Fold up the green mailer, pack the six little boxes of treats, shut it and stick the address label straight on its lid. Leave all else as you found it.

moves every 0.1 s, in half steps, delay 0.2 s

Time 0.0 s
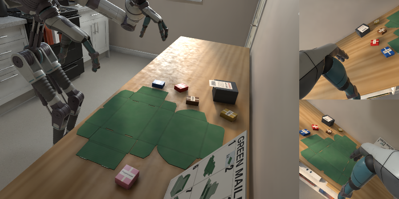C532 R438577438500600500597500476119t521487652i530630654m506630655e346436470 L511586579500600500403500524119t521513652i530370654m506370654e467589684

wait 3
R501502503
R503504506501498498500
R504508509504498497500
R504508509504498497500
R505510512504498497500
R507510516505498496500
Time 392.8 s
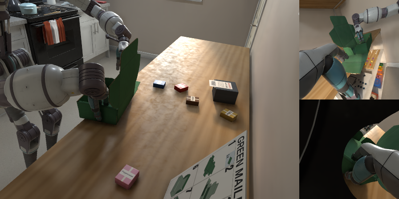C532 R457630430500600500510500600004t522547652i530572653m506570653e350593401 L465628546496589454465542584119t521514651i530370654m506370655e389569679

L495542538483500489500
L495546534482498488500
L495552529483498486500e423580458
L496556523484498487500
L497556514483498489500
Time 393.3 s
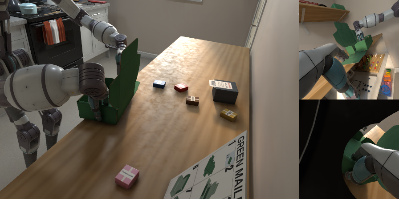C532 R457630430500600500510500600004t522547652i530572653m506570653e350593401 L465639556506579439471560575119t521514651i530370654m506370655e365590671

L497554501482498488500
L498556487484500487500
L499554477484500487500e479558431
L499550470483498489500
L497544464483498489500
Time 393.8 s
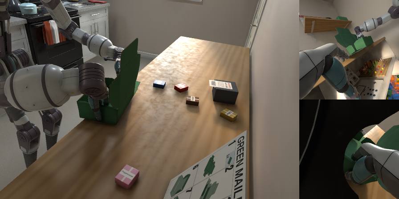C532 R457630430500600500510500600004t522547652i530572653m506570653e350593401 L464653557516567428478574564119t521514651i530370654m506370655e354609653

L495538459485500490500
L502516442490500492500
L506498430e512520466
L506494451
L501498482
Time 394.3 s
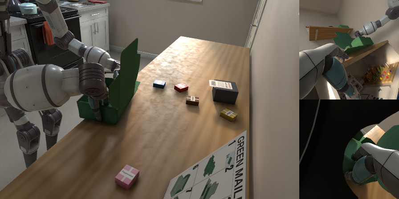C532 R457630430500600500510500600004t522547652i530572653m506570653e350593401 L464661544523555420485583553119t521514651i530370654m506370655e353620637

hold
hold
hold
hold
hold
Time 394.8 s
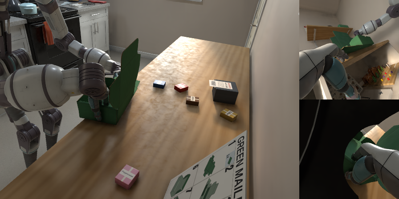C532 R457630430500600500510500600004t522547652i530572653m506570653e350593401 L465660540522556420485583554119t521514651i530370654m506370655e353620637

hold
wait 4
L501476503
L500452504
L499440502e497482530
L497440496
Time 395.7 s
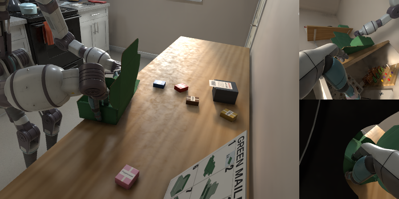C532 R457630430500600500510500600004t522547652i530572653m506570653e350593401 L465655540523556420485583554119t521514651i530370654m506370655e353619639

L497436489
L496432482e504484525
L498430474498502499500
L499436470498504499500
Rt501519493i500491497 L497462480
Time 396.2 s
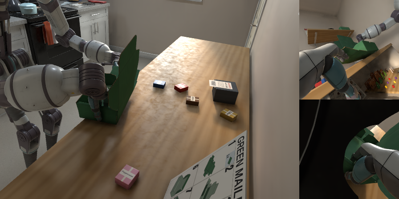C532 R457630430500600500510500600004t522546652i530571653m506570653e350593401 L464637537522556420485583554119t521514651i530370654m506370655e354614646

L499486493
hold
Lm500499500
hold
hold
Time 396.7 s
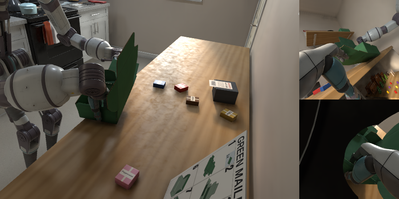C532 R457630430500600500510500600004t522546652i530571653m506569653e350593401 L464632534521556420486583554119t521514651i530370654m506370655e356614647

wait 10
Lm501500499
hold
hold
hold
Lm499499500
hold
hold
Rt502520493i499491497
hold
hold
Lm500500501
hold
hold
hold
hold
hold
hold
hold
Lm500499499
hold
hold
hold
hold
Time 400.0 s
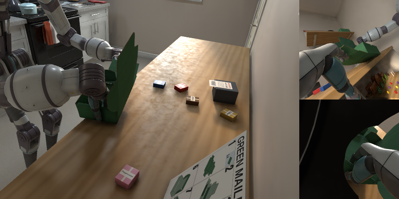C532 R457630430500600500510500600004t522546653i529571653m506569653e350593401 L464632534521555420486583554119t521514651i530370654m506370654e356614647

Lm501500500
hold
hold
hold
hold
hold
Lm499500500
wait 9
Rt502521492i500492498
Lm501499500
hold
hold
hold
hold
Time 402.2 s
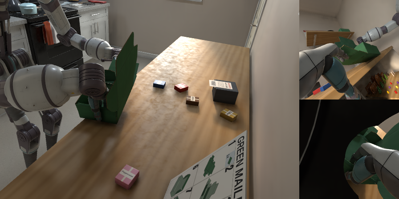C532 R457630430500600500510500600004t522546653i529571654m506569653e350593401 L464632534521555420486583554119t521514651i530370654m506369654e356614647

hold
hold
hold
Lm500500501
hold
Lm499500500
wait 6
Ri500492497m500495498 Lm501499499
hold
hold
hold
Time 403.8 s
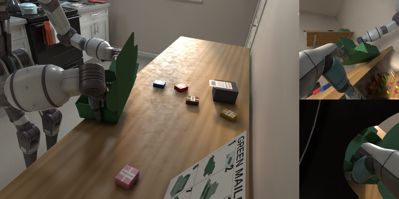C532 R457630430500600500510500600004t522546653i529571653m506570653e350593401 L464632534521555420486583554119t521514651i530370654m506370654e356614647

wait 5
Lm499500500
hold
Lm500500501
hold
hold
hold
hold
Rt501520492
Rt500510497i500496499m500498499 Lm500500499
Rt500499500i500501500m500500501
Rm500501500 Lm500499499
Ri500501500
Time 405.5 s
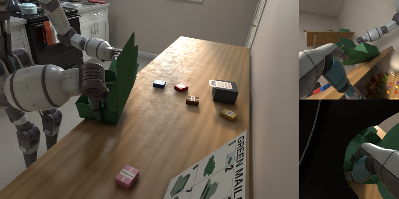C532 R457630430500600500510500600006t522545653i529572654m506570653e350593401 L464632534521555420486583554119t521514651i530370654m506370654e356614647

Rt500500499i500501500m500501500
Ri500502500m500502500
Rt500495500i500506500m500507500
Rt500490500i500512500m500512500
Rt500486500i500517500m500516500
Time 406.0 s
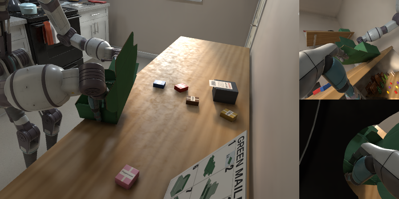C532 R457630430500600500510500600013t522541653i529576654m506574653e350593401 L464632534521555419486583554119t521514651i530370654m506369654e356614647

Rt500487500i501519500m500513501
Rt500489501i501514501m500511501
Rt500490501i500508501m500511501
Rt500490500i500506501m500514500
Rt500490499i500507500m500515499
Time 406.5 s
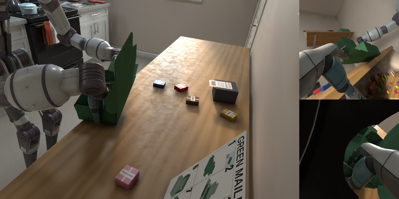C532 R457630430500600500510500600054t521522654i530600654m506595654e350593401 L464632534521555420486583554119t521514651i530370654m506369654e356614647

Rt500489500i500509500m500511500
Rt500489500i500512500m500507500
Rt500487500i500514499m500506500
Rt500487500i500516499m500508500
Rt500486499i500517498m500509500 Lm500500501
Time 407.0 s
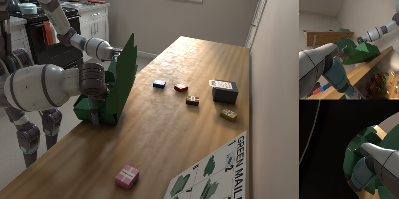C532 R457630430500600500510500600088t521505653i530614655m506612654e350593401 L464632534521555420486583554119t521514651i530370654m506370654e356614647

Rt500489499i500512498m500511500
Rt500491499i500506499m500514500
Rt500494499i500500501m501516499
Rm501513499
hold
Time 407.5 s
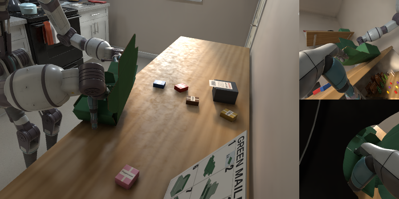C532 R457630430500600500510500600119t521487652i530633653m506629654e350593401 L464633534521555420486583554119t521514651i530370654m506370655e356614647

Rm500504500 Lm500499499
Rm500501501
Ri500501500m500500501
Rm500498501
Rm500497500
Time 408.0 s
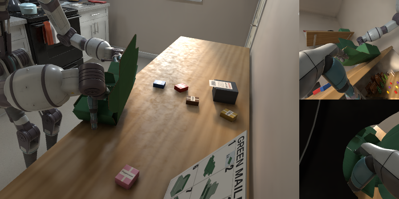C532 R457630430500600500510500600119t521486651i530629654m506636654e350593401 L464633534521555420486583554119t521514651i530370654m506370654e356614647

Rm500496500
Rm499496500
Rm499496500
Rt500501500 Lm500499500
Rm500497500
hold
Rm500498501 Lm500499500
hold
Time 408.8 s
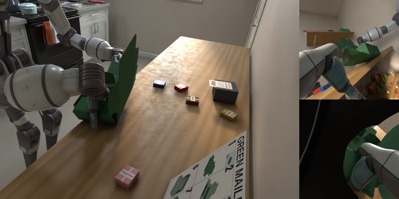C532 R457630430500600500510500600119t521487651i530630653m505631654e350593401 L464632534521555420486583554119t521514651i530370654m506370654e356614647

hold
hold
hold
Rm501499500
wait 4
Rm500499501
Lm500500499
hold
hold
Lm500499500
hold
hold
R500498500m500500499
R500492500
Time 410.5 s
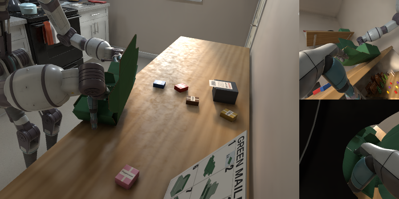C532 R457630430500600500510500600119t521487651i530630653m506630655e350593401 L464633534521555420486583554119t521514651i530370654m506370654e356614647

R500486500
R502482501
R502488501 Lm500499501
R502494501
R501500503
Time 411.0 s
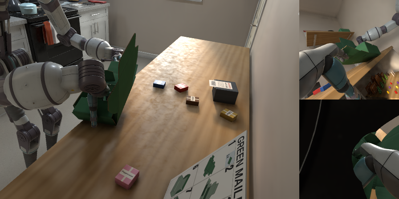C532 R457627430500600500510500600119t521486651i530630653m506630654e351592400 L464632534521555419486583554119t521514651i530370654m506369654e356614647

hold
hold
R501500503
Lm500501499
R501500503
hold
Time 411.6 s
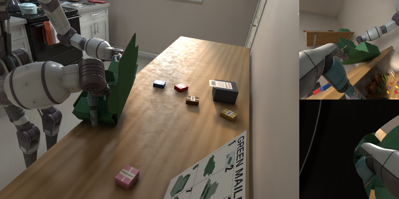C532 R457627430500600500510500600119t521486651i530630653m506630654e351592400 L464632534521555420486583554119t521514651i530370654m506369655e356614647

R501500503t501500500
R499504502
R499512502 Lm501499500
R500518500t500502500
R500518500t500505500
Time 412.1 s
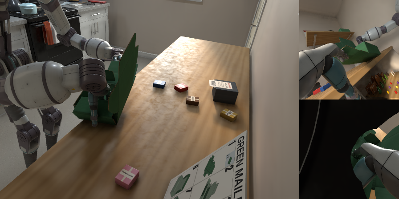C532 R457628431500600500510500600119t522485651i530630653m506630654e351592401 L464632534521555419486583554119t521514651i530370654m506370654e356614647

R500518500t500506501 Lm500499500
R499520502t500505502m500500501
R499520502
R500522500t500502501 Lm499499500
R500518500
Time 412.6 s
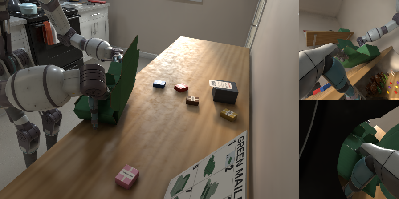C532 R457632431500600500510500600118t522491653i530630653m506631654e350594402 L464633534521556420486583554119t521514651i530370654m506370654e356614647

Rt500501500
Rt500501500
Rt500501500m500497501 Li500498499
hold
Li500497499
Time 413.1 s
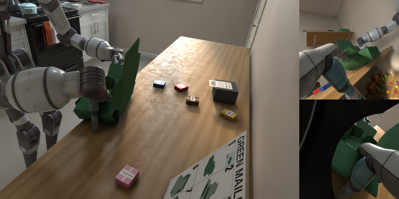C532 R457633431500600500510500600119t522490652i530630653m506632654e350594402 L464633534521556420486583554119t521514651i530372654m506369655e356614647

Rm499497500
hold
Rm500496500 Li500497499
Li500497499
hold
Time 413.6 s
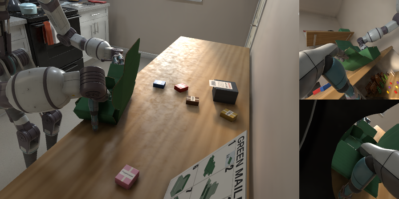C532 R457633431500600500510500600119t522491652i530630653m506630654e350594402 L464632534521555420486583554119t521514651i530371654m505369655e356614647

Rm500497501
Rt499501500
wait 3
Rm500498501
hold
Li501498499
hold
hold
Rm500498500 Li500495498
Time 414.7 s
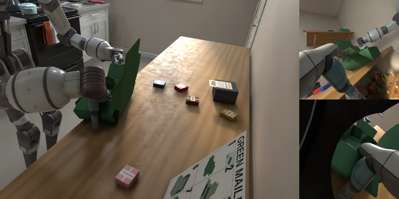C532 R457633431500600500510500600118t522491652i530630653m506630655e350594402 L464632534521556420486583554119t521514651i530372654m505369655e356614647

Li500493498
hold
Li501494498
hold
hold
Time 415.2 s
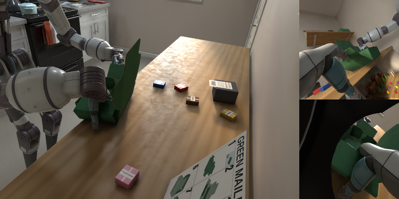C532 R457633431500600500510500600118t522491652i530630653m506630655e350594402 L464632534521555420486583554119t521514651i530369653m505369655e356614647

hold
Rm500499500 Li500499500
hold
Li499500500
Rm501499500
Li500501500
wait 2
Li500499500
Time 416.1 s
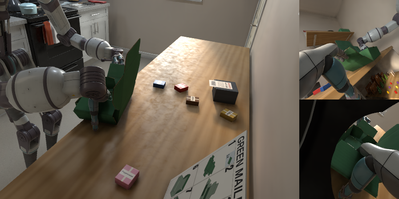C532 R457633431500600500510500599118t522491652i530630653m506630654e350594402 L464632534521555420486583554119t521514651i530370653m505369655e356614647

Rm500500501
hold
hold
Rm499500500
hold
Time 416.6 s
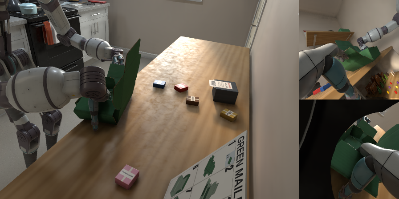C532 R457633431500600500510500600118t522491652i530630653m506630655e350594402 L464632534521555420486583554119t521514651i530371654m505369655e356614647

hold
Li501498499
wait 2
Rm500501500
Li500494498
Li500493497
Li500493497
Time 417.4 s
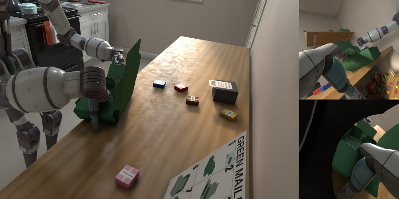C532 R457634431500600500510500600118t522491652i530630653m506630655e350594402 L464632534521555420486583554119t521514651i530374655m505369655e356614647

Li501494498
Rt500501500 Li501493497
hold
Rm499500500
Rt500499500
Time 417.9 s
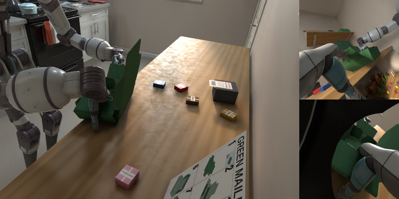C532 R457634431500600500510500600118t522492652i530630653m506631654e350594402 L464632534521555420486583554119t521514651i530370653m505369655e356614647

hold
Li500493498
hold
Rt500502501
Rt500501500m500499500 L497496494502502501500t500491502i500504502m500503500
L489484483502504501500t500487502i500509503m500507500e515486518
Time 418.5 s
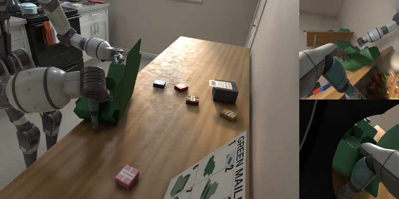C532 R457634431500600500510500600119t522491652i530630653m505631654e350594402 L464632534521555420486583554119t521514651i530367652m505369655e356614647

L488474475504506500500t500486501i500512502m500510500
Rt500502501 L496470475504510500500t500488500i500511501m500510500
L505470475504510500500t500489500i500509500m500510500
Rt500502501 L506470472505510503500t500490500i500509500m500510500
L506470472505510503500t500489500i500510500m500511500
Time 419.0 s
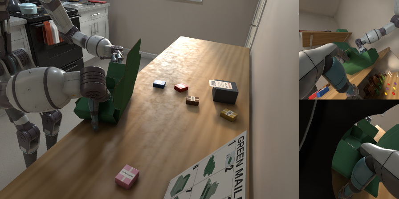C532 R457634431500600500510500600119t522490652i530630653m505631654e350594402 L462626529516558420489581557090t521494653i529384655m505383654e363610651

Rt500502500 L506474472504510500500t500489500i500509500m500511500
Rt500501500m501499501 L505476471504510500500t500490500i500509500m500510500
L506476469504510500500t500492500i501510500m500510500
Rt500501500 L506476469504508500500t500499500i501510500m500510500
L506478469504508500500t500499500i500505500m500505500
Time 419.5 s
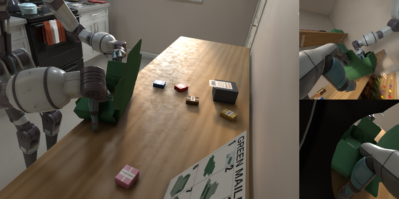C532 R458634431500600500510500600119t522491652i530630653m505630655e350594402 L463620522509562422493579561060t521480653i529399655m506399654e376606652

L504478468504510500500t500498500i500505500m500504500
L505480466504510500500t500497500e552486492
Rm501499500 L506482464504510500500t500498500i500504499
Rt499500500 L505486466504510500500i500500499
L504488472504508500500t500499500i500499500
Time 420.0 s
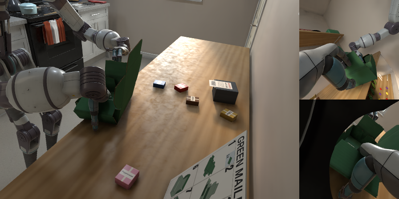C532 R458634431500600500510500599118t522491652i530630653m506630655e350594402 L464614513502565424498576565047t521476653i530409655m506409654e389603650

L503494486
hold
Rm500499500
hold
hold
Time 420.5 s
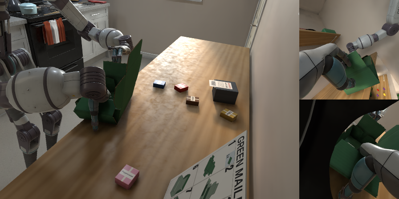C532 R457634431500600500510500599119t522490652i530630653m506630655e350594402 L465612509499567426501574567046t521476653i530410655m506409654e394602648

Li500498500
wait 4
L501496485502504501500
L503492470504508500500
L505490462504508500500
L505492462504508500500
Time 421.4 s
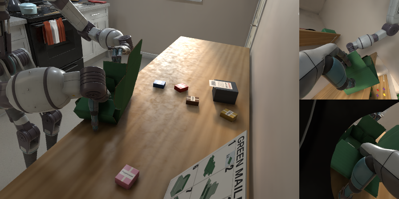C532 R457634431500600500510500600119t522490651i530630653m506630654e350594402 L464612507497567426502574567046t521476653i530409654m506409654e397602646

L503494465505510498500
L503498470507510499500i499498501
L505502471514506499500
Rt501502500 L503502470523504496500e558464493
Rm499500500 L500500470527504497500
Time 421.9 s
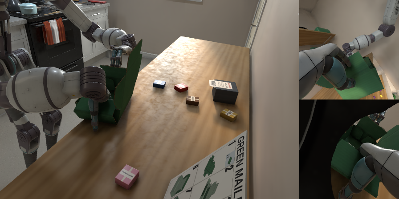C532 R457634431500600500510500600119t522490651i530630653m506630654e350594402 L465610498491572431509570571046t521475653i530410655m506409654e407601639

Rt501501501 L502502471527504497500i500497500
L502504471530504496500
L504506472532504495500
L505508475533504493500i501497500
Rt500503500m501500500 L503512479533504493500
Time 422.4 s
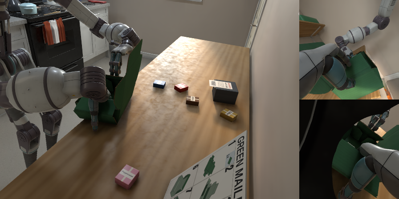C532 R457634431500600500510500600119t522489652i530630653m505630654e350594402 L465612491492587451514549586046t521475653i529409655m506409654e424590635

L502512483528502495500
L502512488523500495500i500499500
L503510495515500497500
Li499500500
Rt499501501m500500501 L503506499i500501500
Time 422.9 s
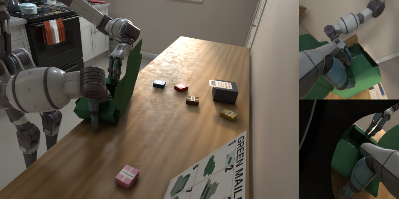C532 R457634431500600500510500600119t522491651i530630653m506630654e350594402 L466614488496597475518526595047t521475653i530407655m506410654e433585627

Li500501500m500498501
Li500501500
hold
Li500502500m500498502
Rm501500500 Lm500497502
Rt501501500
